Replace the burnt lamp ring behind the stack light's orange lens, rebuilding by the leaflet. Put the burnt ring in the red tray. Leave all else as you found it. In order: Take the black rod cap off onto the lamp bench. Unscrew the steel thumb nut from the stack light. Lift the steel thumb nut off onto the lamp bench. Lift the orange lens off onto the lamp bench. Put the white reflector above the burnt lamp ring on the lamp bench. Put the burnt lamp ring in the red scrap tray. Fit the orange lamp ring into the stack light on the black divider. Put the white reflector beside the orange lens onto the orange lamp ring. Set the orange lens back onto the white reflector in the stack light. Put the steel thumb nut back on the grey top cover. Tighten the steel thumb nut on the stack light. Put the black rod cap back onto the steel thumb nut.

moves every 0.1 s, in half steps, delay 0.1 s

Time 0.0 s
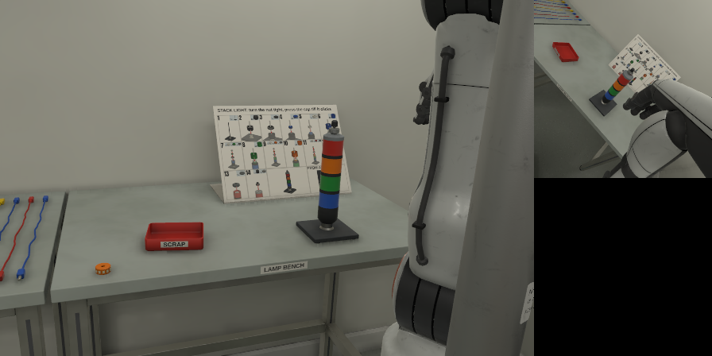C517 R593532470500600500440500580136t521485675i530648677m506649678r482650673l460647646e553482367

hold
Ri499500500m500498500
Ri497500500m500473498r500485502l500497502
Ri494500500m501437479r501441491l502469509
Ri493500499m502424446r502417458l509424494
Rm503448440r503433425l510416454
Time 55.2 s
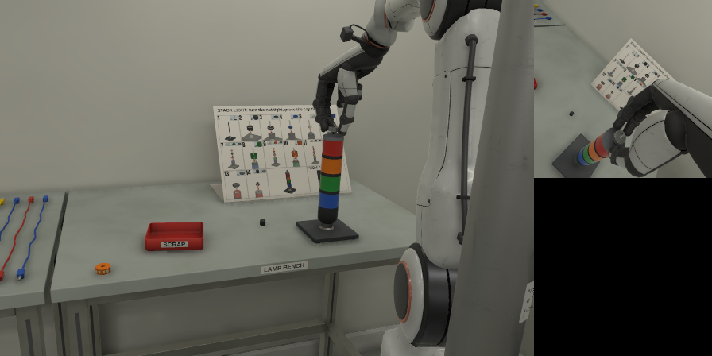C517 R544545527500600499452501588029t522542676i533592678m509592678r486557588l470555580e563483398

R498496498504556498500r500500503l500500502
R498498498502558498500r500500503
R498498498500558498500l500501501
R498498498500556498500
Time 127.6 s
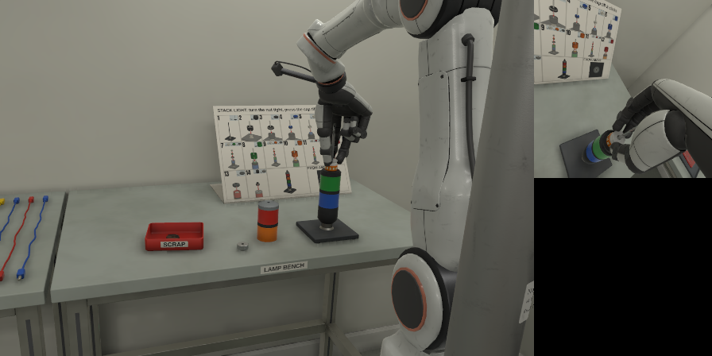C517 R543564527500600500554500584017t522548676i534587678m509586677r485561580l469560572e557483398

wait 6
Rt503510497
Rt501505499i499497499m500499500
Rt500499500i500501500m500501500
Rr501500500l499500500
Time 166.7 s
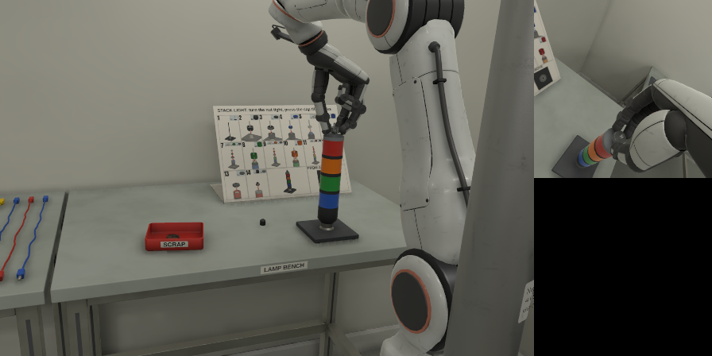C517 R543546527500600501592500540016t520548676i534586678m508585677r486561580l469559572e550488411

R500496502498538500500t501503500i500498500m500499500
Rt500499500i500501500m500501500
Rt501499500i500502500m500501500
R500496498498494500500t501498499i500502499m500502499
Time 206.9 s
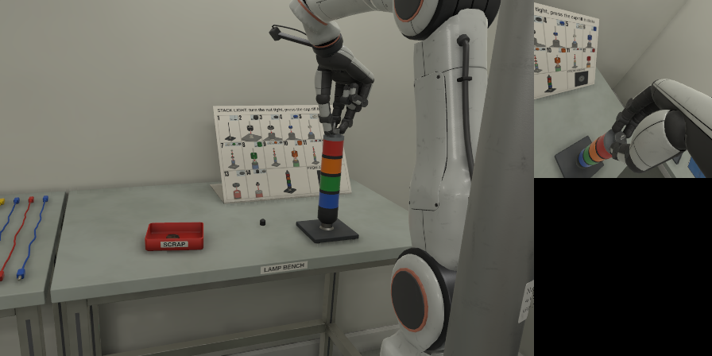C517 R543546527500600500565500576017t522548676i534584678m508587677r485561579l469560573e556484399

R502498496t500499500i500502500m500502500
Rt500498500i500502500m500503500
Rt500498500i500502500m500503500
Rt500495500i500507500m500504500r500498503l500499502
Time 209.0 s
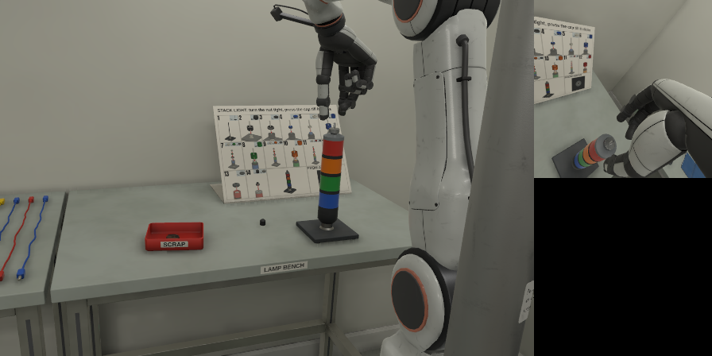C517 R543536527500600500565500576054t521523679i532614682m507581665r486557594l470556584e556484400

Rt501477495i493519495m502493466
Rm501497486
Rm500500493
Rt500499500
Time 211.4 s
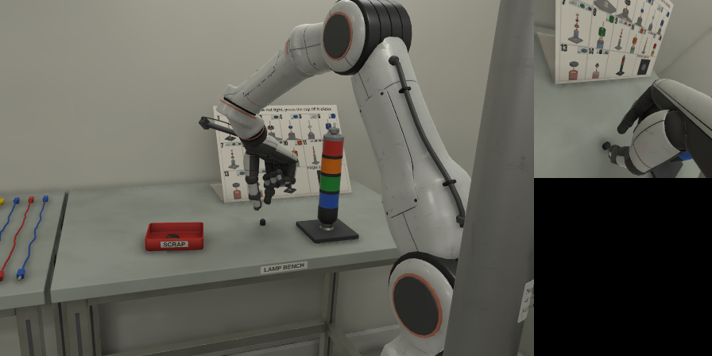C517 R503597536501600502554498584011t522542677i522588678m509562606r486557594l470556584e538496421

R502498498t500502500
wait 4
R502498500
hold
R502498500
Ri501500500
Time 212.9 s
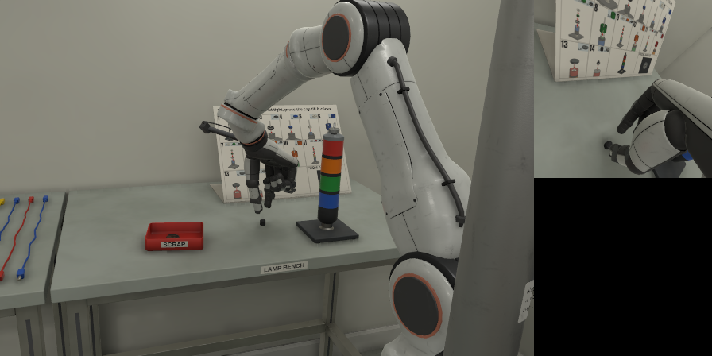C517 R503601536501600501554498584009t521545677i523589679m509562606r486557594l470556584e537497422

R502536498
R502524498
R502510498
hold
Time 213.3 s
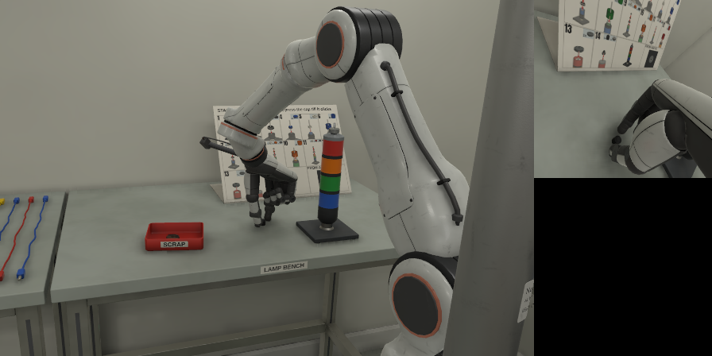C517 R503609537501600502554498584010t521545677i522589679m509562606r486557594l470556584e536499425

hold
Rt500504500i500493500
hold
Rt500505500i501493499
Rt500505500i501495500
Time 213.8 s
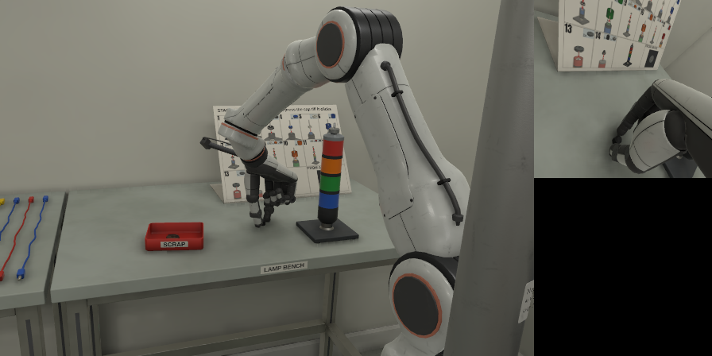C517 R503609536500600502554498584005t521546677i522584679m509562606r486557594l470556584e536499424

Rt500505500
Rt500503499i500497499
Rt501506498i501494497m500500497r500501497l500500498
Rt501510496i501490496m500499495r500500496l501500496
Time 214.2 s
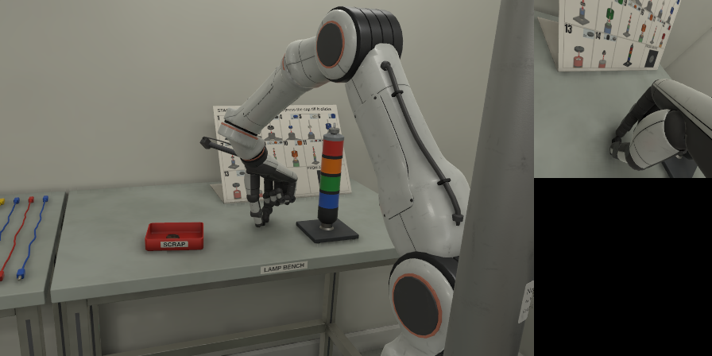C517 R503609536500600501554499584002t521548677i523581679m509562606r486557594l470556584e536499424

Rm500500495r500500496
R502502500t501511497m500500495r500500496l501501496
Rm500500496r500500496l501501496
Rm500500496r500501496
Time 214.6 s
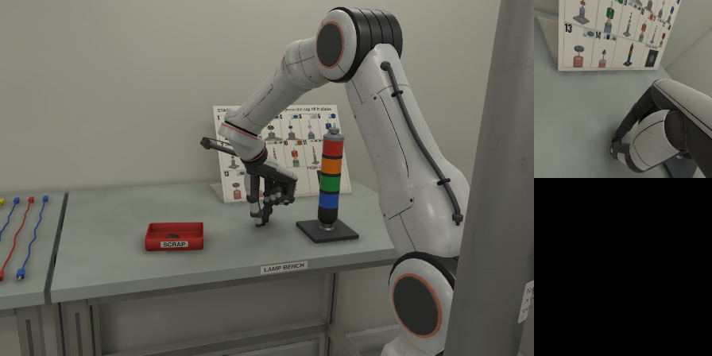C517 R503609536500600501554499584001t521548676i523579678m509562601r486557590l470556580e536499425

Rm500500496r500501496l500501497
Rm500500496r500501496l500501497
R502502498m500500496r500501496l500501497
Rm500500496l500501497
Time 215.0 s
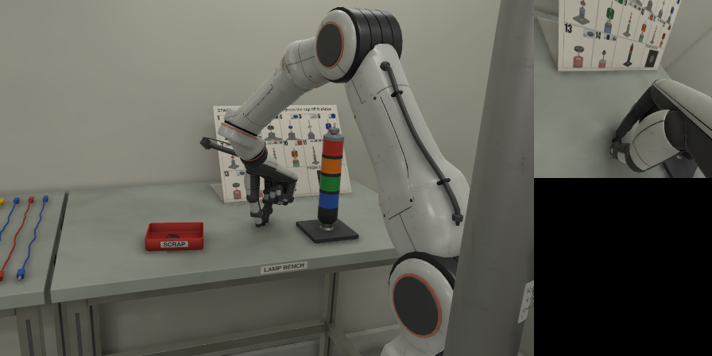C517 R503609537500600501554499584001t521548676i523579678m509562595r486558584l470558575e536499425

Rm500501496r499502498
R502496498
R502484498
R502464498m500501499r500502499l500501500
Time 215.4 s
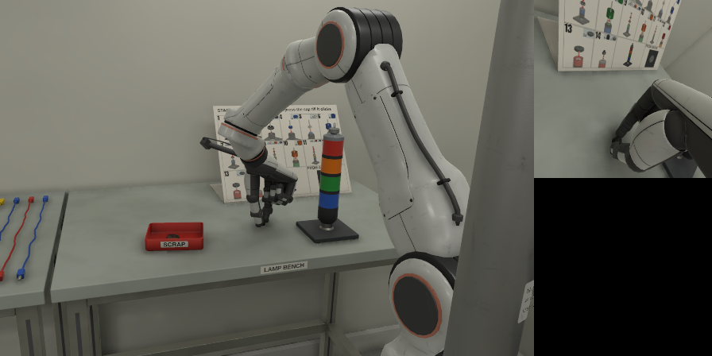C517 R503609537501600501554499584002t521549676i523580678m509563591r486559581l469559573e536499425

R502440498
R504420498
R506406498
R508398496
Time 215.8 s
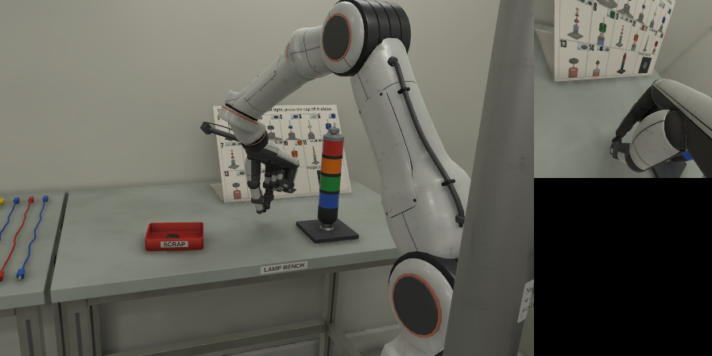C517 R504597536501600502554498584002t521549676i523580678m509565589r486561580l469560572e538496421

R512396495
R518394495
R522398495498500502500
R526398493
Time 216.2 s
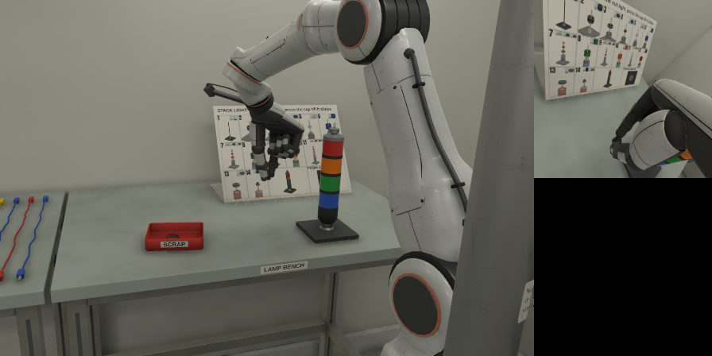C517 R506575536501600502554498584002t521549676i523580678m509565589r486561580l469560572e542491415

R534400492
R543404490
R551410488
R561414485
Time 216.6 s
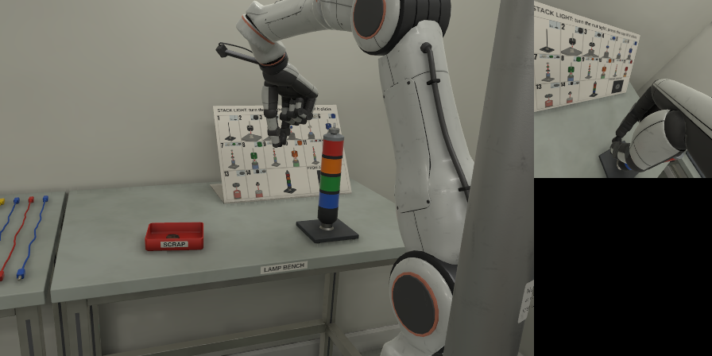C517 R513554534500600502554499584002t521549676i523580678m509565589r486561580l469560572e546488410

R569422483
R577430482498500500500
R583440480
R583460480
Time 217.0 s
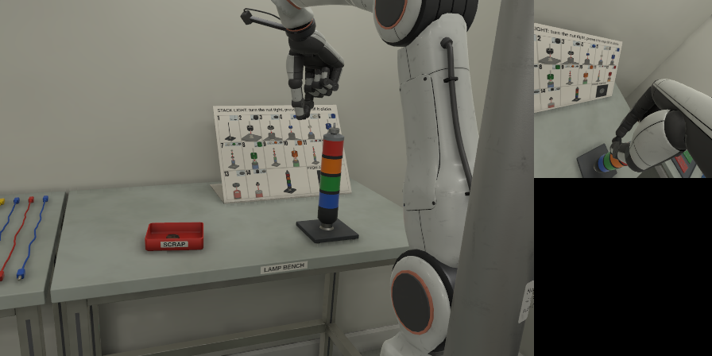C517 R528536531499600501554499584002t521549676i523580678m509565589r486561580l469560572e552485404

R571492481
R553518486498500498500
R528530493
R510528498
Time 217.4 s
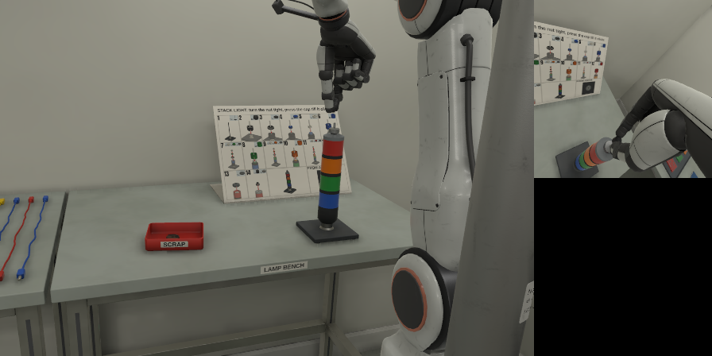C517 R542533528499600501554500584002t521549676i523580678m509565589r486561580l469560572e557483398

R500514498
hold
hold
hold
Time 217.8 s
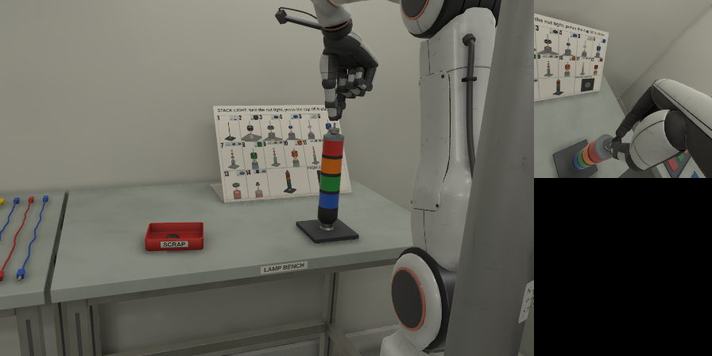C517 R544537528500600500554500584002t521549676i523580678m509565589r486561580l469560572e557483397

R500500500
R500504500
R502508500
R502508498
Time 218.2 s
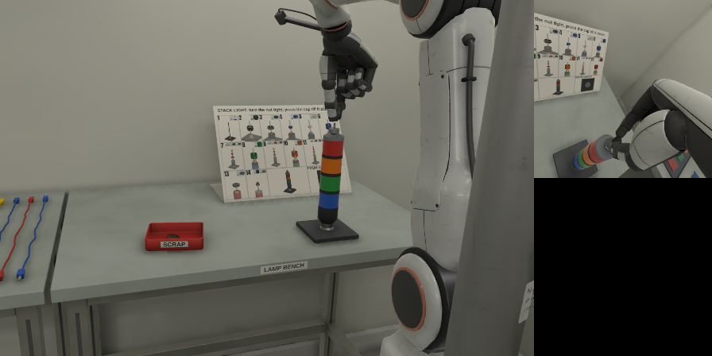C517 R544538528500600500554500584002t521549676i523580678m509565589r486561580l469560572e557483397

R500506498
R500504498
R500504498
hold
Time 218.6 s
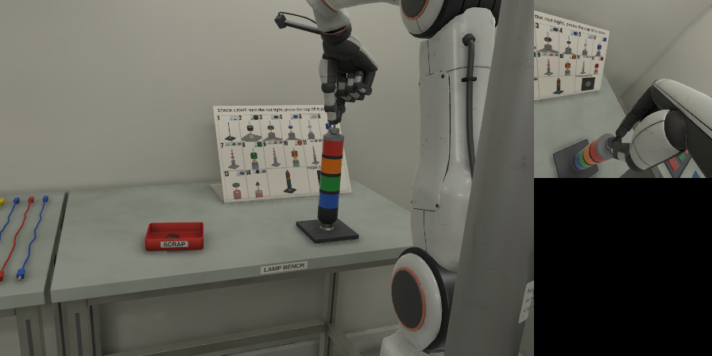C517 R544540528500600500554500584002t521549676i523580678m509565589r486561580l469560572e557483397

hold
hold
R502504498
R502510498
R500514498
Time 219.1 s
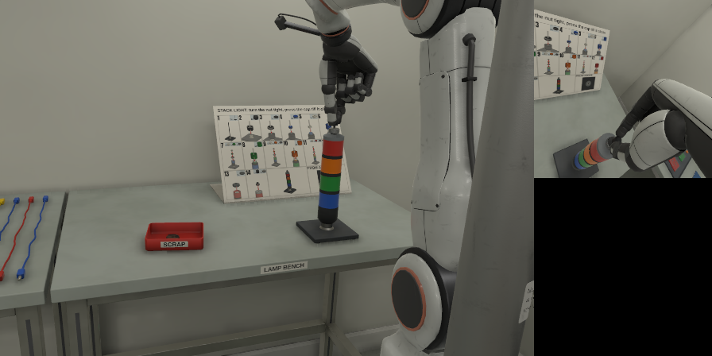C517 R544541528500600500554500584002t521549676i523580678m509565589r486561580l469560572e557483397

R500512498
R500512498
hold
hold
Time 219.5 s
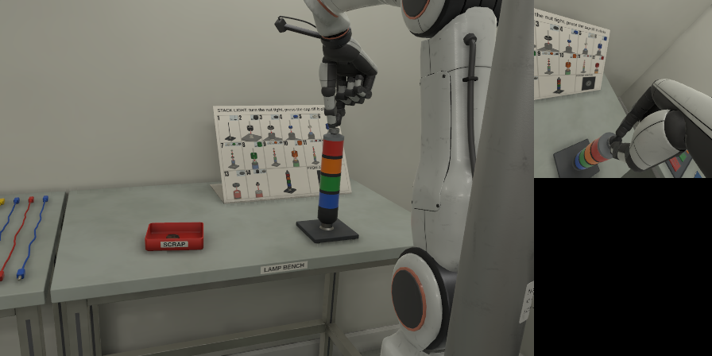C517 R544541528500600501554500584002t521549676i523580678m509565589r486561580l469560572e557483397

hold
R500506500
R500502500
R502498498
R502494498
hold
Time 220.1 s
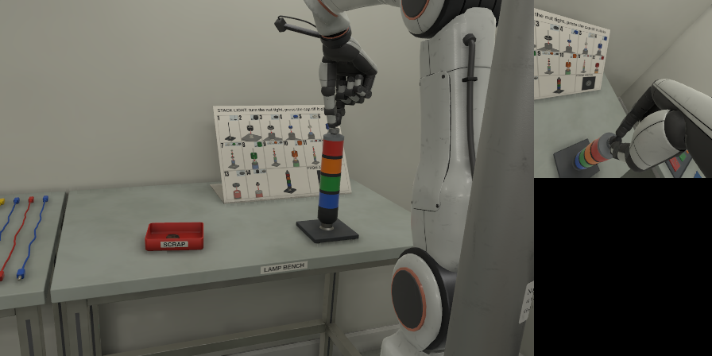C517 R544541528500600500554500584002t521549676i523580678m509565589r486561580l469560572e557483397

hold
Rt501508498i501493498
Rt500503499i500498499
Rt500499500i500501500
Rt500499500i500501500
Rt500498500i500502500
Rt500498500i499502500
Rt500496500i499507500m500499502r500499502l500499502
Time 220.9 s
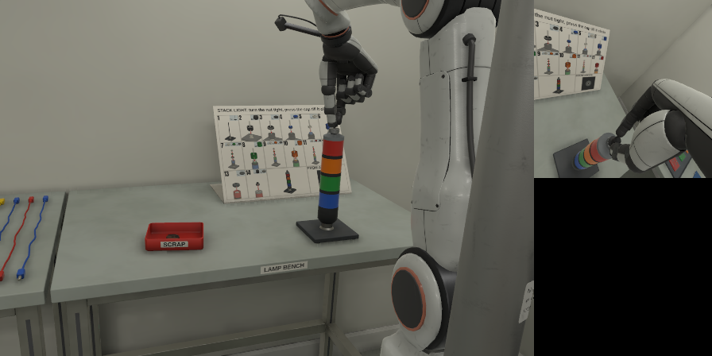C517 R544541528500600500554500584006t521546677i523582678m509565589r486561580l469560572e557483397

Rt500498500m500501505r500500505l500500504
Rm500499507r500499506l500498505
Rt500501500m500498511r500499504l501497508
R500496498t500498500i499502500r500496506l502497505
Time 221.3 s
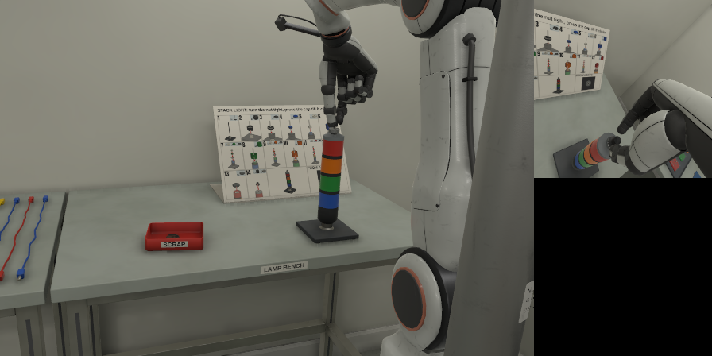C517 R544541528500600500554500584011t521544677i522589678m509564596r486560585l468558577e557483397

R500484498t500493500i499508500m500500503r500498507l501498504
R500468496t500498500i499502500m499500503r500498505l501500502
R503448482t500495500i500506500r500500503l500500503
R506432464t500491500i500509500
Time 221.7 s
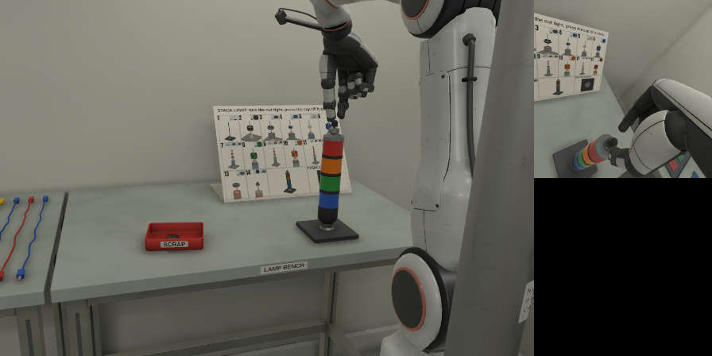C517 R544536527500600500554500584017t521540677i521593678m509562603r486557592l470556583e557483397

R509438436t500485500i500514500m500500502l501500501
R510458416t500483500i500517500m500500501
R512472408t501483500i500517500
R512478412t501486500i500514500
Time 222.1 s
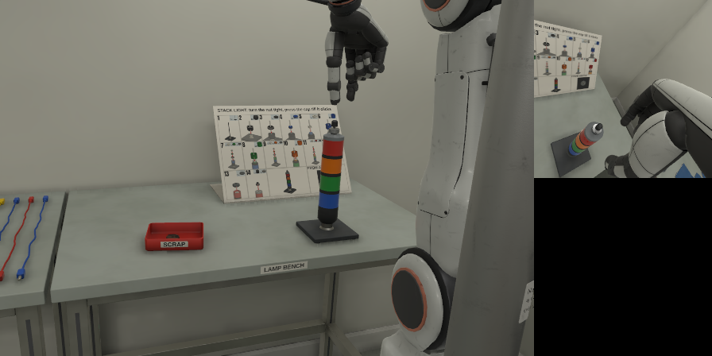C517 R546525513500600501554499584043t521522677i522611678m509562606r486557593l470556584e560481386

R509484434t500491500
R506490458
R503498482
R500500494
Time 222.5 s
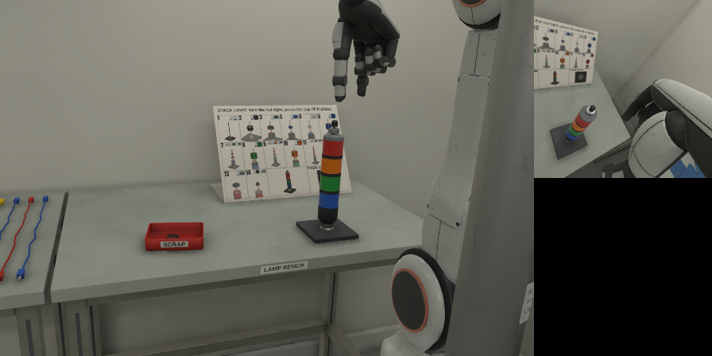C517 R548522501500600501554499584060t521511677i522622678m509562606r486557593l470556584e564481373

hold
hold
hold
hold
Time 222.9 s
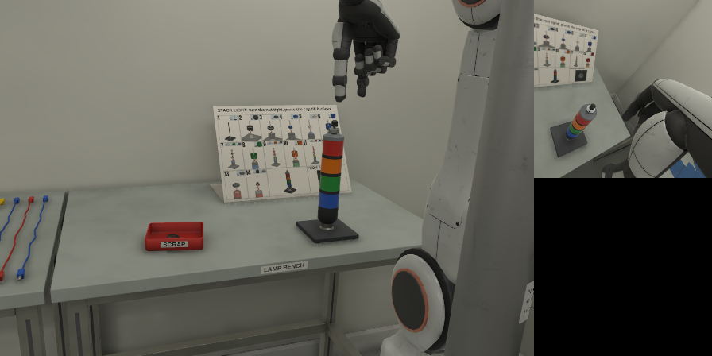C517 R547522500500600500554500584060t521511677i522622678m509562606r486557593l470556584e564481373

hold
hold
hold
hold
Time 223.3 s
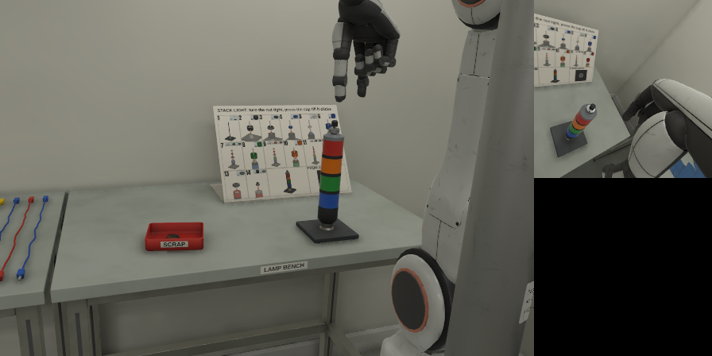C517 R548522500500600500554500584060t521511677i522622678m509562606r486557593l470556584e564481373

hold
hold
hold
hold
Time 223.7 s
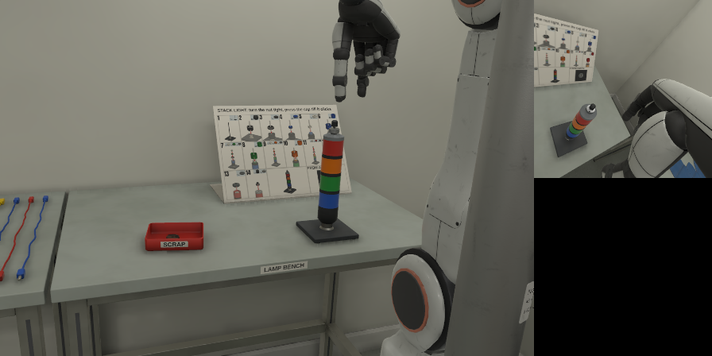C517 R548522500500600500554500584060t521511677i522622678m509562606r486557593l470556584e564481373

done
